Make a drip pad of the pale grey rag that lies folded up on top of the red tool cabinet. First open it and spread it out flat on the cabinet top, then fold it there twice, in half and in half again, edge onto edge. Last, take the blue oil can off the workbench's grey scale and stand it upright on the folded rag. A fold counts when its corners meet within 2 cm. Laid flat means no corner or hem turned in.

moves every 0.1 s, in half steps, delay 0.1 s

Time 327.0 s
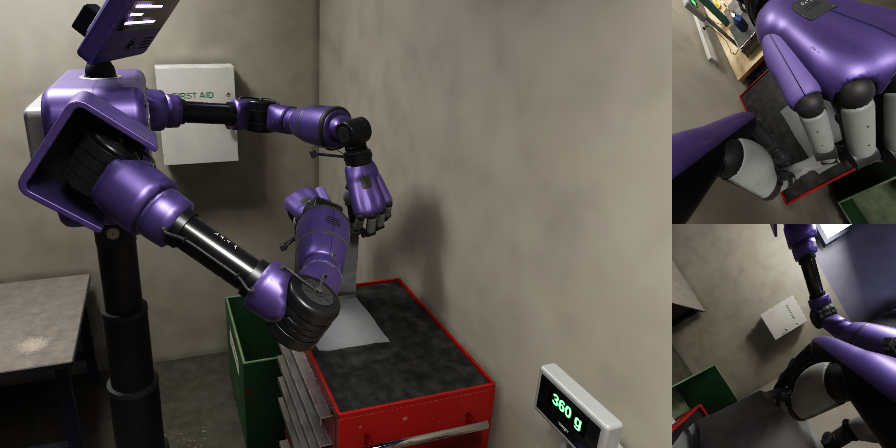C521 R475675685510579561453450573000t527575716i536598719m507597720r478591713l452595691e479641498 L516675696494586551462451578000t526431717i537409720m507412718r478412713l452409691e424594768

hold
hold
hold
hold
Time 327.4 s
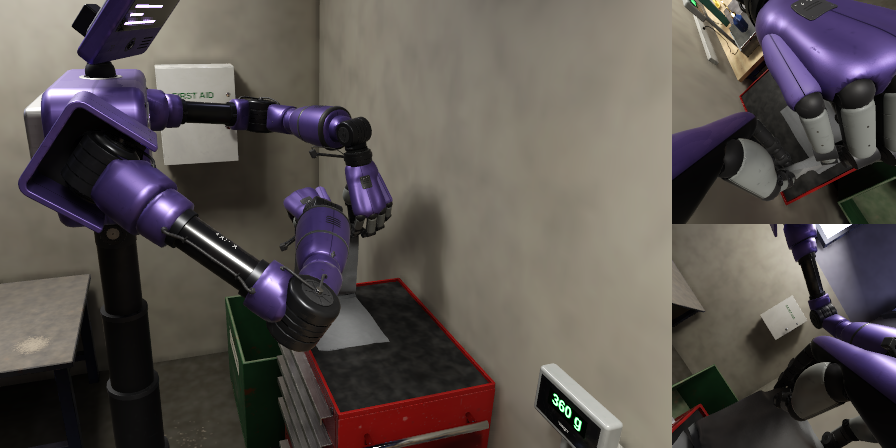C521 R475675685510579561453450573000t527575716i536598719m507597720r478591713l452595691e479641498 L516675696494586551462451578000t526431717i537409720m507412718r478412713l452409691e424594768

hold
hold
hold
hold
hold
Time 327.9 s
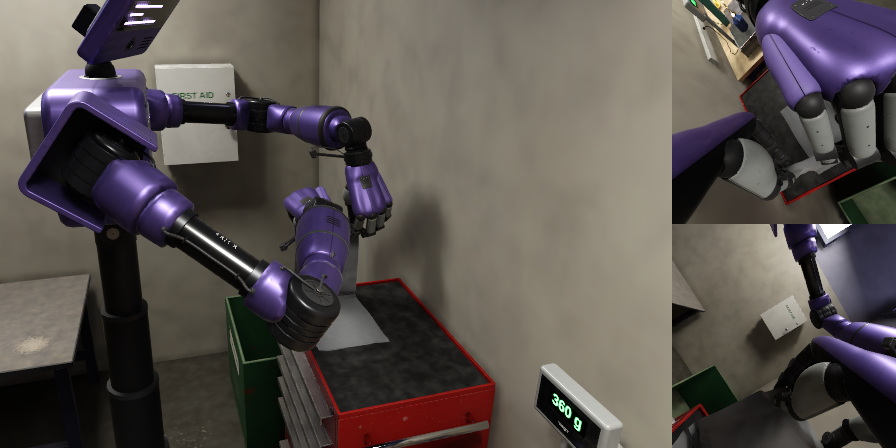C521 R475675685510579561453450573000t527575716i536598719m507597720r478591713l452595691e479641498 L516675696494586551462451578000t526431717i537409720m507412718r478412713l452409691e424594768

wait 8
R495500496 L498500496
R500514482 L503514481e521506468
R507530464 L508528465e526518457
R510538454 L512534458e531524448
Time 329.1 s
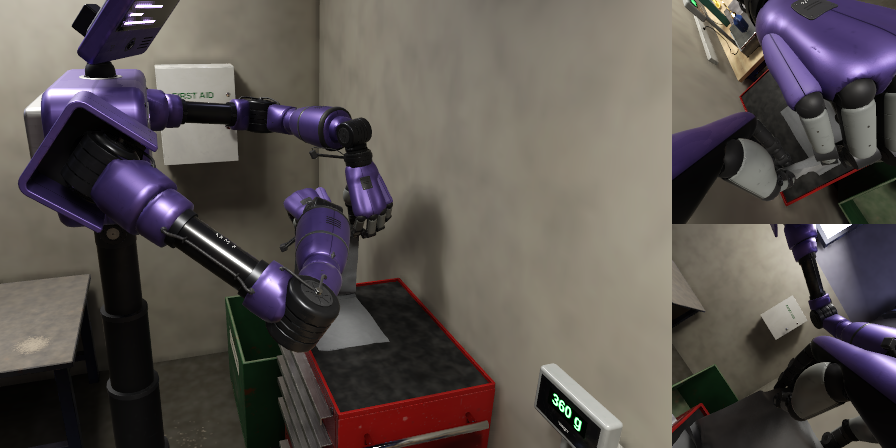C521 R476677683510579561453450573000t527575716i536598719m507597720r478591713l452595691e478642494 L517678694494586551462451578000t526431717i537409720m507412718r478412713l452409691e426595765

R512540455 L512534455
R509540458 L509536458
R508540460 L509536461
R509538458 L509534461
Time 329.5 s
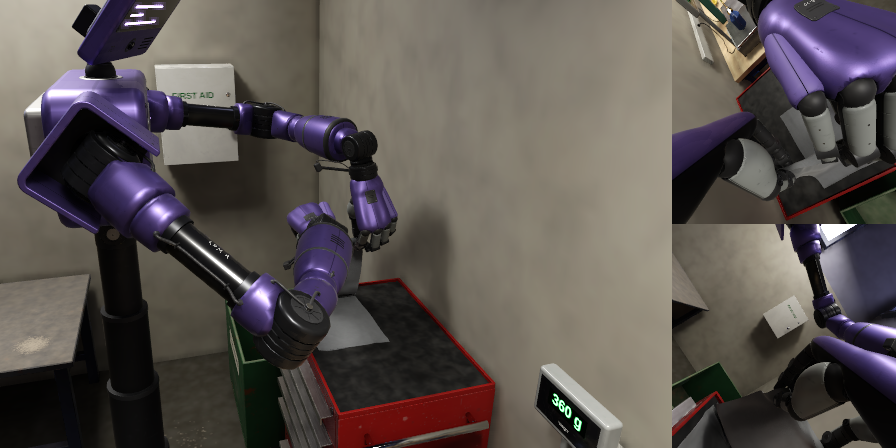C521 R479686673510578562453449572000t527575716i536598719m507597720r478591713l452595691e472646485 L520686685493585552462449578000t526431717i537409720m507412718r478412713l452409691e430599756

R509536461 L509532461
R505524475 L505520473
R499508492
hold
